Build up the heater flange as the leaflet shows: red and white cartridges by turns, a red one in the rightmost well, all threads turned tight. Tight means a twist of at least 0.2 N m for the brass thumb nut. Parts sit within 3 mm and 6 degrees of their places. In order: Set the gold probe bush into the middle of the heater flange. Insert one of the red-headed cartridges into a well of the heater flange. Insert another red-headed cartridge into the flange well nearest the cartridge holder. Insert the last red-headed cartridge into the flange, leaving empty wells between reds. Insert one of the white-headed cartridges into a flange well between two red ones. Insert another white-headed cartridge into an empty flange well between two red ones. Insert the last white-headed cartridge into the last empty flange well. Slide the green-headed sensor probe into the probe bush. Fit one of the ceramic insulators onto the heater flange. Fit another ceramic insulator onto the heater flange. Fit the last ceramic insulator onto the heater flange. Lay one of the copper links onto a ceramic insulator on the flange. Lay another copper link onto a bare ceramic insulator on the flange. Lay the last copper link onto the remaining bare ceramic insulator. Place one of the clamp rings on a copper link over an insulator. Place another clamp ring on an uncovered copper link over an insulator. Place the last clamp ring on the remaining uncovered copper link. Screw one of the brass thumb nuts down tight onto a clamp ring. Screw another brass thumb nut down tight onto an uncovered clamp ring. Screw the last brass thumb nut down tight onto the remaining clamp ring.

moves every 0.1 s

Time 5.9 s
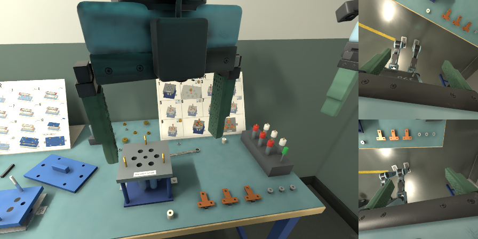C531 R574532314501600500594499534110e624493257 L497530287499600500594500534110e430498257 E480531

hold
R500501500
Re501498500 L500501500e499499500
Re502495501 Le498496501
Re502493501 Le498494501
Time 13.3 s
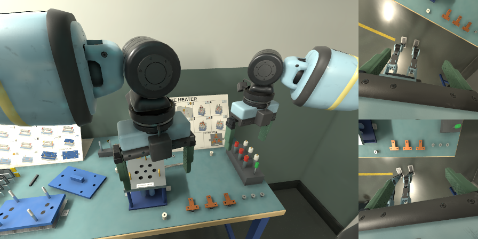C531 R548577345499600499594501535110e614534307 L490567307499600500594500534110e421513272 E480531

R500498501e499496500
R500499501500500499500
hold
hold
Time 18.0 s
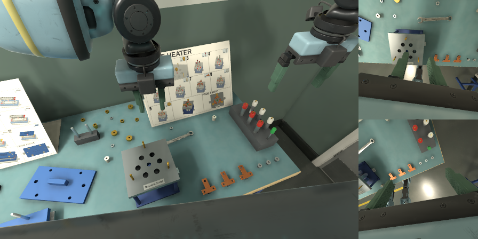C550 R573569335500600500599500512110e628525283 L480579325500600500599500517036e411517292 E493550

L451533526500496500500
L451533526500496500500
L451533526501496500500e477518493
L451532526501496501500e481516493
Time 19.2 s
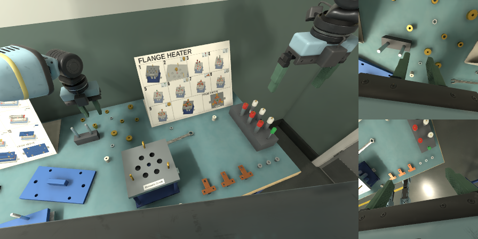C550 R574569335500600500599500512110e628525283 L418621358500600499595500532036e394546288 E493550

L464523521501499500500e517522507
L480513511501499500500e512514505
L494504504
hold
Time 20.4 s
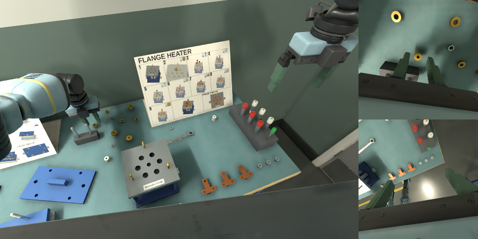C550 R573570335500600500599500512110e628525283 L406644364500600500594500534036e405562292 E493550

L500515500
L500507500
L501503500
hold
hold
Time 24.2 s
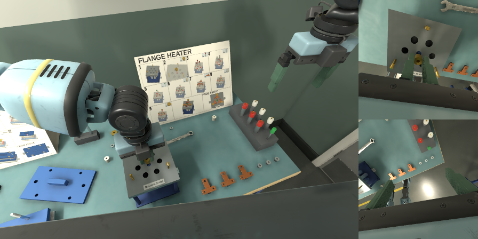C550 R574570335500600500599500512110e628525283 L476614306500600501594500534017e405534294 E493550

L501508501
L500505500
hold
hold
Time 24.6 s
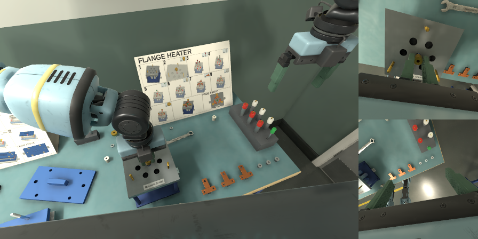C550 R574570335500600500599500512110e628525283 L476616306499600501594500534017e405535294 E493550

hold
L500501500
hold
L500502500
L500502500
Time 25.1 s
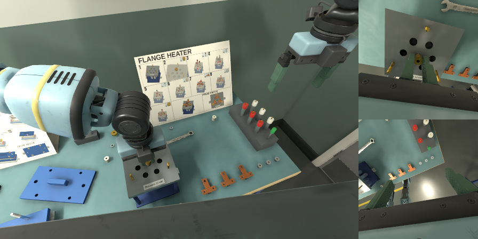C550 R574570335500600500599500512110e628525283 L476616306499600501594500534017e405535294 E493550

hold
L501501500
hold
L500501500
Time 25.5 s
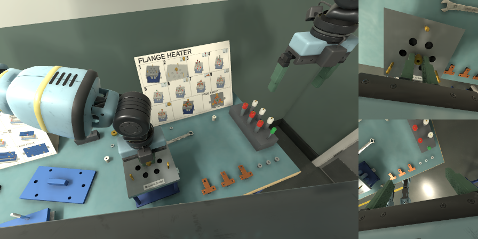C550 R573570335500600500599500512110e628525283 L477617306499600501594500534017e405536294 E493550

hold
L499501500
hold
hold
L500503500
L500504500
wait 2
L500501500
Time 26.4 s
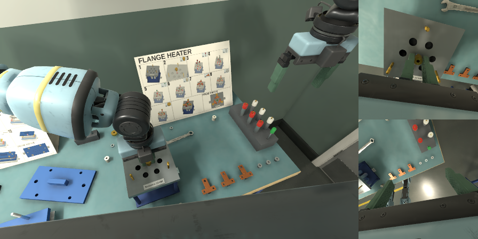C550 R573570335500600500599500512110e628525283 L476617306499600501594500534017e405536294 E493550

L500499500
hold
L500500501
L500501500
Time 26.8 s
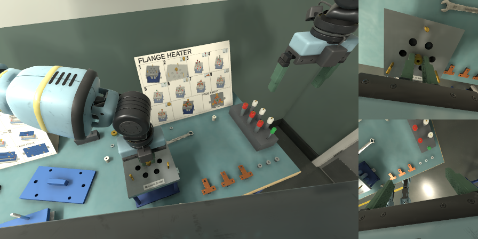C550 R573569335500600500599500512110e628525283 L476617306499600501594500534017e405536294 E493550

hold
hold
L500501499
hold
L500501500
L500503500
L500504500
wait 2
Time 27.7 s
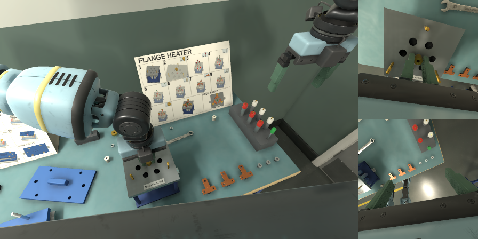C550 R574570335500600500599500512110e628525283 L477617306499600501594500534017e405536294 E493550

L500501500
L500499500
hold
L499500501
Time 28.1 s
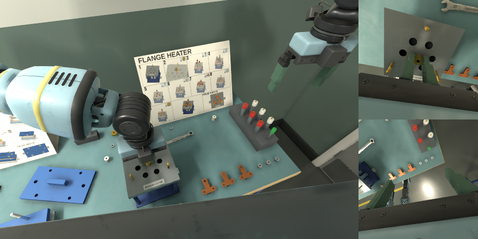C550 R573569335500600500599500512110e628525283 L476617306499600501594500534017e405536294 E493550

L499501500
hold
L501501499
hold
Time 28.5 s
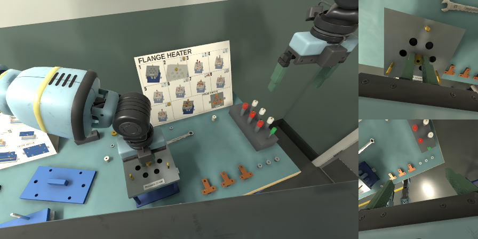C550 R574569335500600500599500512110e628525283 L476617306499600501594500534017e405536294 E493550

L501500501
L500500501
L500502501
L500503501
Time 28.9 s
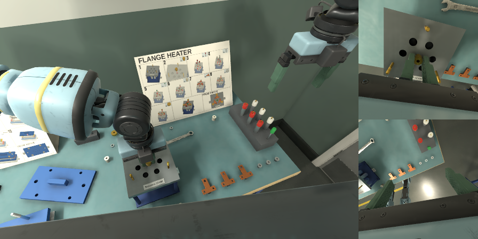C550 R574569335500600500599500512110e628525283 L476617306499600501594500534017e405536294 E493550

hold
L500502500
hold
hold
L500506500e502500501
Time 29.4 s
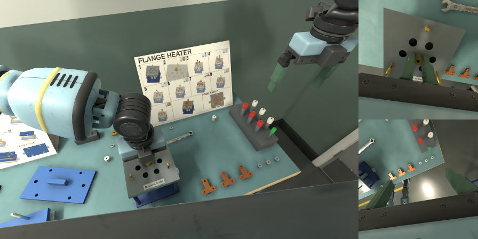C550 R574570335500600500599500512110e628525283 L476618306499600501594500534017e405536294 E493550

L500511500
L500514500
L500515500
L500513500
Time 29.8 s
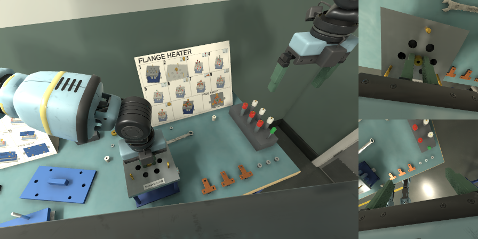C550 R573570335500600500599500512110e628525283 L477620307499600501594500534017e406537295 E493550

hold
hold
L500506500
L500502500
L500500500
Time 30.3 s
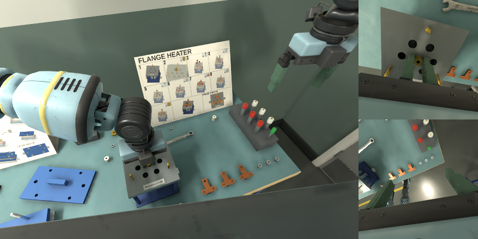C550 R574570335500600499599500512110e628525283 L476620306499600501594500534017e406537295 E493550

L500499500
hold
hold
hold
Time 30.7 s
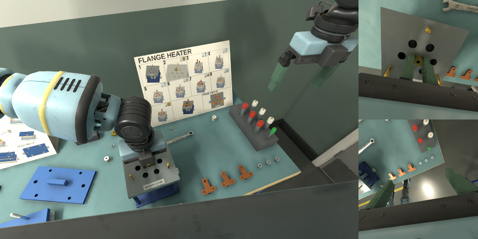C550 R574569335500600500599500512110e628525283 L476620306499600501594500534017e406537294 E493550

R500501500500500500460 L500499500500500500510
R500501500500500500460 L500499500500500500509
R500501500500500500460 L500499500
R500501500500500500460 L500500500
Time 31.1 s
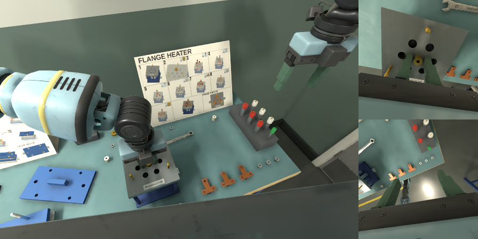C550 R573569335500600500599500512079e628525283 L476620306499600501594500534026e406537295 E493550

R500500500500500500460
R500500500500500500470
hold
hold
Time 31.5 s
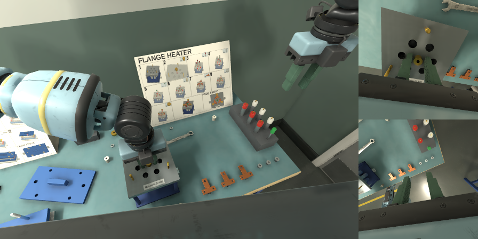C550 R574569335500600500599500512034e628525283 L476620306499600501594500534026e406537295 E493550

R500503501500501500500 L499498500
R502517506500505500500 L496485499
R504532511500510500500 L490472498
R505545515500517500500 L475470496e474479484
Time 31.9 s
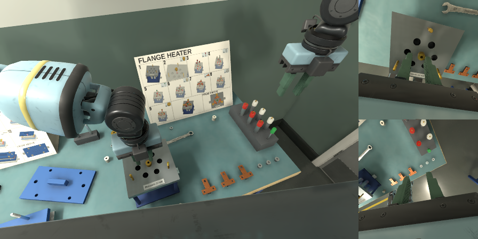C550 R574577337500600500600500504034e628528284 L474613306499600501594500534026e403533293 E493550

R505550517500522500500 L460474493e461481475
R505553518501524500500 L449480492499500500500e454489468
R506552518501524500500 L445486491e452494462
R506547516501520500500 L445488490e454497458
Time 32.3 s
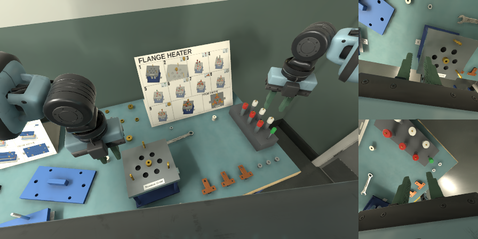C550 R577602346500600499594500466034e626534288 L451603302500600501594500534026e384528279 E493550

R504538513501514500500 L446489490e458499455
R503522507 L446490491e461504452
R501506503 L445489491e466505449
R500500500500500500500 L445490490e471506448
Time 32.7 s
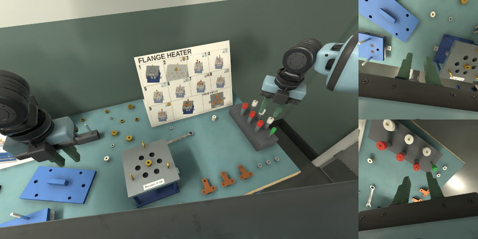C550 R578610349500600500591500458034e624538290 L427599298500600501594500534026e366529257 E493550

L445490491
L446490491
R500500500 L446489491
L447489492
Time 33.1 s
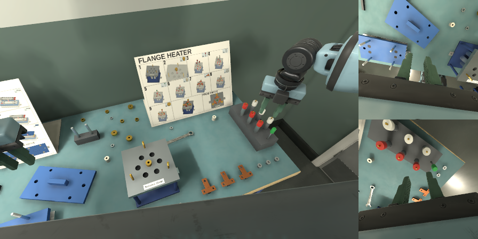C550 R578610349500600500591500458034e624538290 L403594294500600500594500534026e357535234 E493550

L452490493
L470495495
L490499499
hold
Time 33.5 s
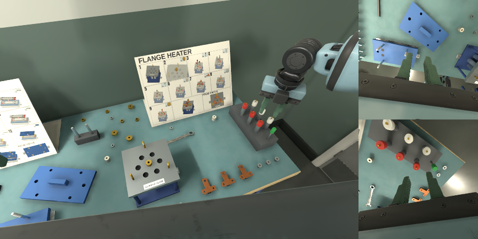C550 R578610349500600500591500458034e624538291 L392592292500600500594500534026e355539224 E493550

L501500501500500500500
hold
R499502500
R499516503
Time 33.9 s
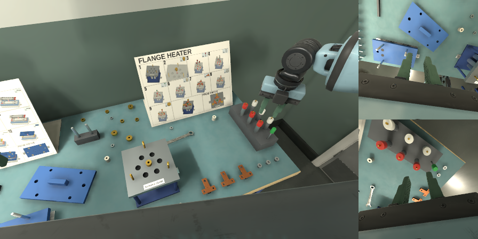C550 R578610349500600500591500458034e624538291 L392592292500600500594500534026e355539224 E493550

R499531506
R500537505
R499534502501500500500e495510506
R500525500
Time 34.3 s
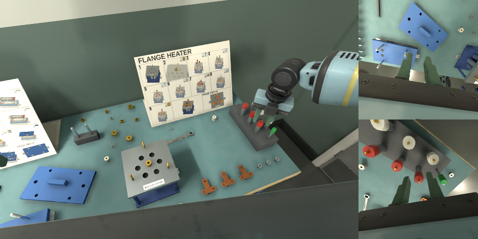C550 R577626350500600500590500457034e621543293 L392592291500600500594500534026e355538224 E493550

R500515499
R500506500 L500499500
hold
R500500500
hold
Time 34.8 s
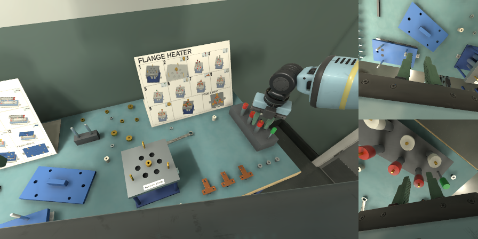C550 R578628350500600500590500457034e621544294 L392592292500600500594500534026e355538224 E493550

hold
R501500500
R502500501
hold
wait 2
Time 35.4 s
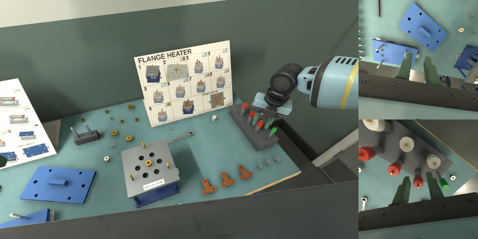C550 R578628350500600500590500457034e621544294 L392592291500600500594500534026e355538224 E493550

R500500500500500500466
hold
hold
hold
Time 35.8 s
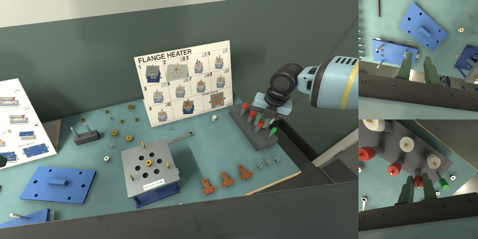C550 R578628350500600500590500457019e621544294 L392592292500600500594500534026e355538224 E493550

R500492500
R500478500
R500462500
R500451499
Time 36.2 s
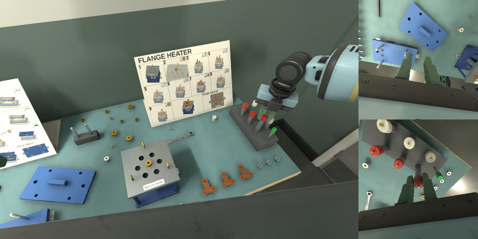C550 R578617350500600501590500457019e623541292 L392592291500600500594500534026e355539224 E493550

R491449497500498500500e502479496
R476458492499496500500e495481503
R463470487499494500500e490485508
R452478483500491500500e485488513
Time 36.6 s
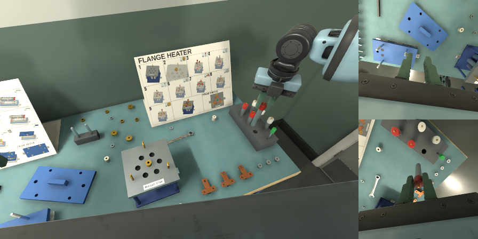C550 R569601347500600500593500463019e621534293 L392592292500600500594500534026e355538224 E493550

R446482481500489500500e479489517
R444487479500488500500e475491519
R443490479500488500500e471491520
R443493479500487500500e467492521
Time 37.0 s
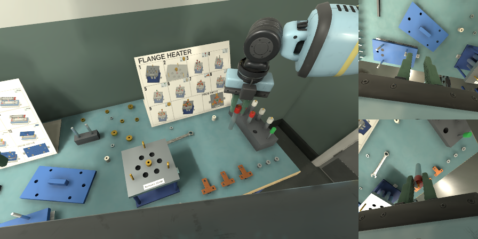C550 R545595338501600500598500480019e611529301 L392592292500600500594500534026e355538224 E493550

R443493480500486501500e464493521
R444494480499487501500e461494520
R443495480500487501500e456495519
R443495479500486500500e453494516
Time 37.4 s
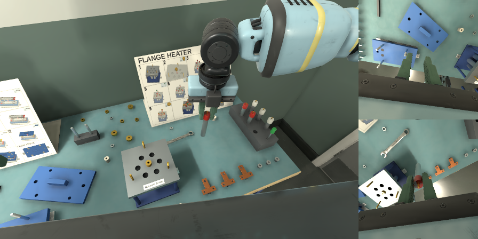C550 R516592328500600500600500503019e593526310 L392592292500600500594500534026e355539224 E493550

R443496478500486500500e451496514 L500500500
R443497479500487500500e450497511
R443498479500488501500e447499508
R443497480500489501500e447499504
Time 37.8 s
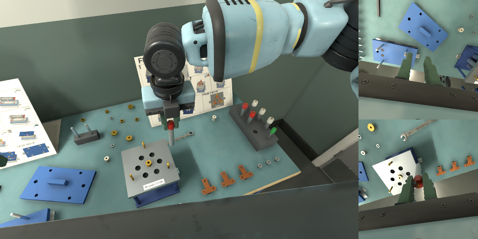C550 R494591319500600500598500520019e570525315 L392592292500600500594500534026e355538224 E493550

R446500480500490500500e448501500
R449503480500492500500e450503497
R460504485500494501500
R476507491
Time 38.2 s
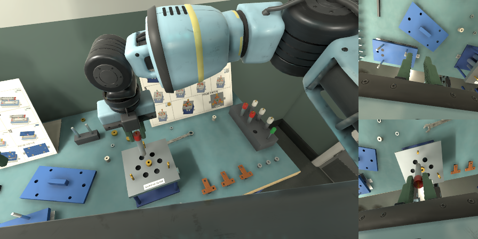C550 R472592311500600500594500533019e549526314 L392592292500600500594500534026e355538224 E493550

R489505497500499500500
R497502499500499500500
hold
R500500500
hold
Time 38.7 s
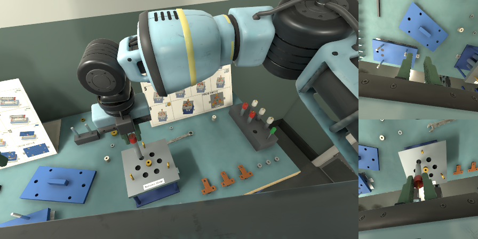C550 R470593311500600500594500534019e546527314 L392592292500600500594500534026e355538224 E493550

R501503502
R502507504501500500500
R501509504
R500508502
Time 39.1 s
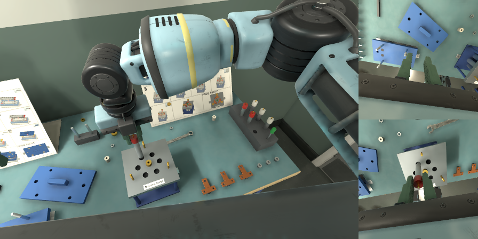C550 R470596312500600501594500534019e546529314 L392592292500600500594500534026e355538224 E493550

R500506500
hold
hold
hold
R500501501
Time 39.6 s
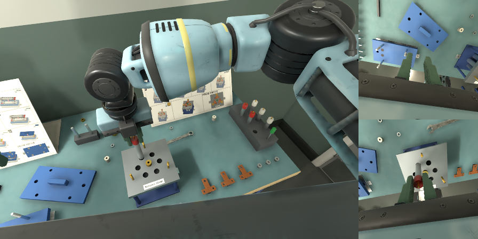C550 R470598312500600501594500534019e546530314 L392592292500600500594500534026e355538224 E493550

R499502501499500500500
R499503501
R500503500
R500503500
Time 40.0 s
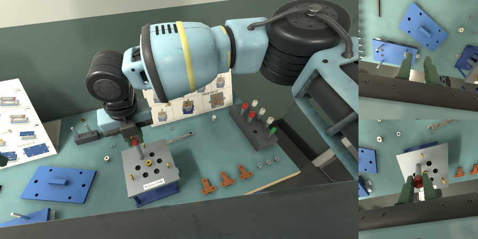C550 R470599312500600500594500534019e545531314 L392592292500600500594500534026e355538224 E493550

R500504500
R500505500
R500504500
R500502500
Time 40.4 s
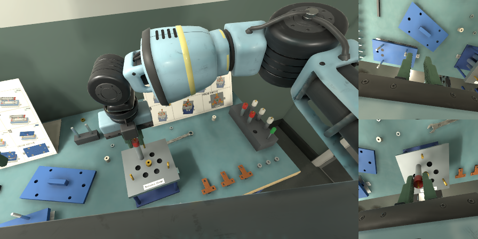C550 R470601312500600500594500534019e545532314 L392592292500600500594500534026e355538224 E493550

hold
hold
hold
R500507500
R500515500
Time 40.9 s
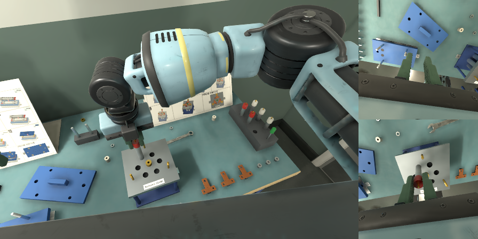C550 R470602312500600500594500534019e545533315 L392592292500600500594500534026e355538224 E493550

R500520500
R501525500e498510501
R501532500
R501533500500500500500
